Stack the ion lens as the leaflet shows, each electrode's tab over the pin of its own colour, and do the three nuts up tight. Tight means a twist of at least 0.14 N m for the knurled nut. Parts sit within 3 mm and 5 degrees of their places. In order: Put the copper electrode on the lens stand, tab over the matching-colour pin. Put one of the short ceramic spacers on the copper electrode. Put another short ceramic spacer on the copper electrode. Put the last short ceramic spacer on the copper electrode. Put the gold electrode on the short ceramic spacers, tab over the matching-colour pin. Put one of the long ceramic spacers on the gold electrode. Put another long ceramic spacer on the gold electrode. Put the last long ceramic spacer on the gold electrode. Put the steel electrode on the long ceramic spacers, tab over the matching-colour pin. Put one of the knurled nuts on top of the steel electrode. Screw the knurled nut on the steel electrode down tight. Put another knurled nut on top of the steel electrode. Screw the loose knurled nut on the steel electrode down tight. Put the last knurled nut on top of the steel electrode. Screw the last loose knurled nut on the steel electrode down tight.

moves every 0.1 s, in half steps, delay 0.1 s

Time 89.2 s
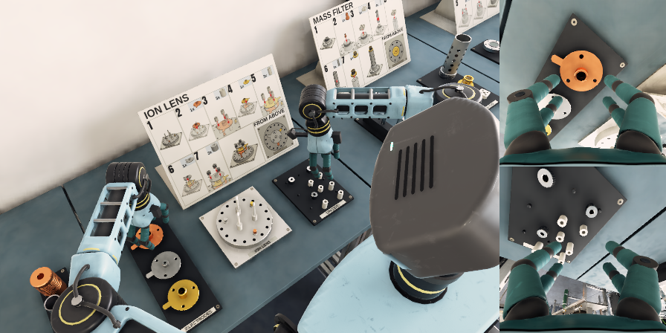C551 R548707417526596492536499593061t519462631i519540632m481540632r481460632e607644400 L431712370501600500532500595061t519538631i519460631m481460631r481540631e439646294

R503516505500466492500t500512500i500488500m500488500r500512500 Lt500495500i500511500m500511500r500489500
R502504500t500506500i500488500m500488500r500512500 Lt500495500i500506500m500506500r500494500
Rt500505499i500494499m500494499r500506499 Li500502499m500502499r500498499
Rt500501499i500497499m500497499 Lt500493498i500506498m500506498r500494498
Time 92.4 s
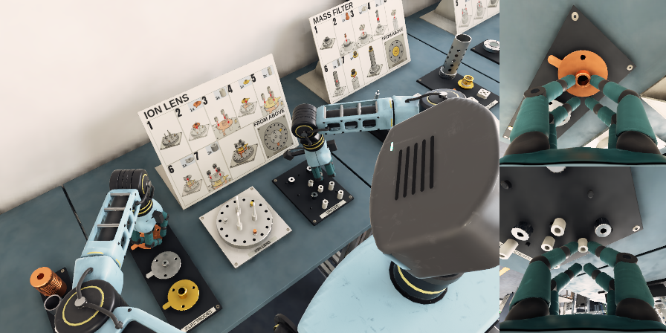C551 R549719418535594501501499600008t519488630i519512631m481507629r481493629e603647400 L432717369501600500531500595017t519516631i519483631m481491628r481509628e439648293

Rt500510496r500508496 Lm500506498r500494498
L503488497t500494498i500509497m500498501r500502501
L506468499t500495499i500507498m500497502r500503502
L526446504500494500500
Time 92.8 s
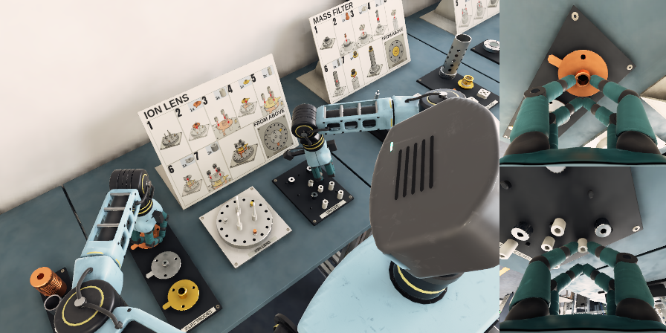C551 R549719418535594501501499600008t519488630i519512630m481506628r481494628e603647400 L432717369501600500531500595017t519516631i519483631m481493628r481507628e439648293

L554430511500484500500i500508497
L589422519500462500500i500509497
L618424529500434500500t500494498i500511496m500502499r500498499
L632428536500410500500t500493498i500512496
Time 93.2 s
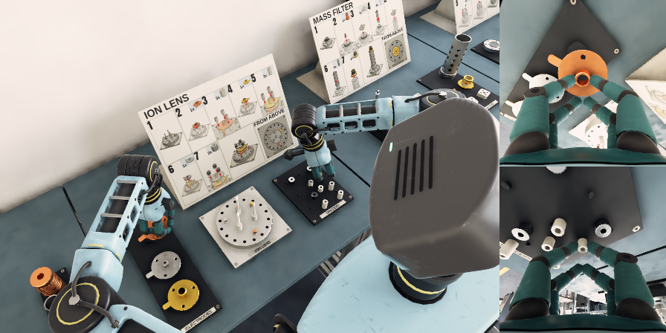C551 R549719418535594501501499600008t519488630i519512630m481506628r481494628e603647400 L439708371501600500523500597017t519517631i519483631m481491629r481509629e438645294

L635430539500394498500t500492497i500513495m500504498r500496498e529476559
L631436540500384498500i500513495
L629446538500382498500t500491497i500514495m500504498r500496498
L628460535500386498500
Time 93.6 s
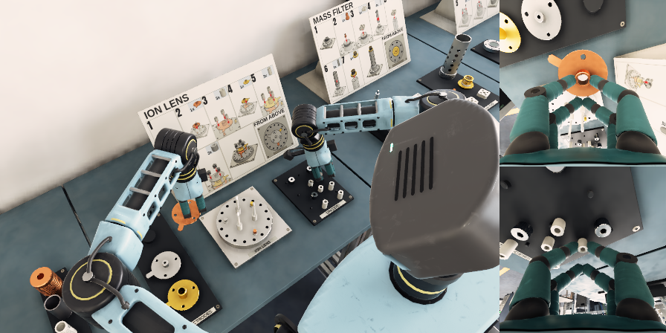C551 R549719418535594501501499600008t519488630i519512630m481506628r481494628e603648400 L462695378501600501461499592016t519516631i519483631m481493628r481507628e442641302

L627474533500394498500
L620488528500410498500
L607498523500430500500
L582510515502454500500
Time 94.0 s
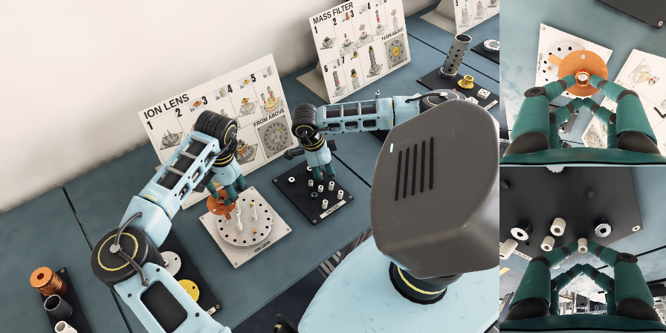C551 R549719418535594501501499600008t519488630i519512630m481506628r481494628e603648400 L483691383501600501417500556016t519516631i519483631m481493628r481507628e450640312

L555520507502474500500
L531520501
L516514498
hold
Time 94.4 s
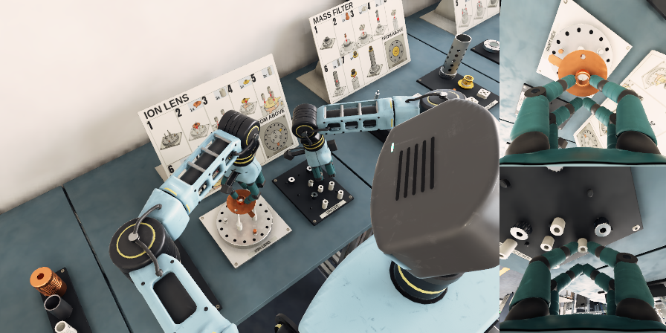C551 R549719418535594501501499600008t519488630i519512630m481506628r481494628e603648400 L492694385500600502409499542016t519516631i519483631m481493628r481507628e455641317

hold
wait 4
L497498497
hold
hold
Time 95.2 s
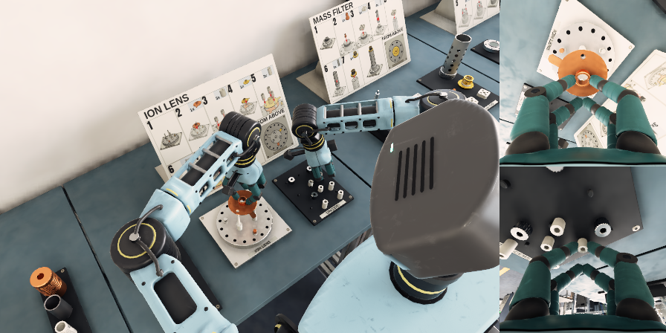C551 R549719418535594501501499600008t519488630i519512630m481506628r481494628e603648400 L492695385501600502409500542016t519516631i519483631m481493628r481507628e456642317

L499498496
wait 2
L501498494497498503500
L502496491495498503500
hold
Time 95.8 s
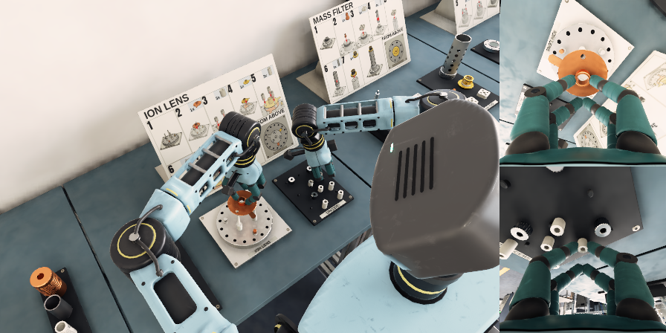C551 R549719418535594501501499600008t519488630i519512630m481506628r481494628e603648400 L492695385500600501409499541016t519516631i519483631m481493628r481507628e456642317

L503498495
L501502496
L499504496
L499506496
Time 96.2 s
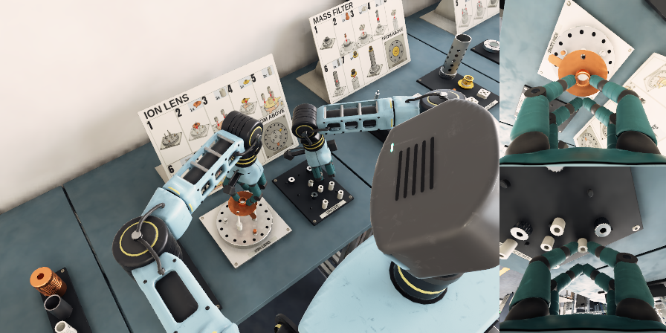C551 R549719418535594501501499600008t519488630i519512630m481506628r481494628e603648400 L492695384499600500409499541016t519516631i519483631m481493628r481507628e456641318

L500506498
L501508498
L501508498
L499508496
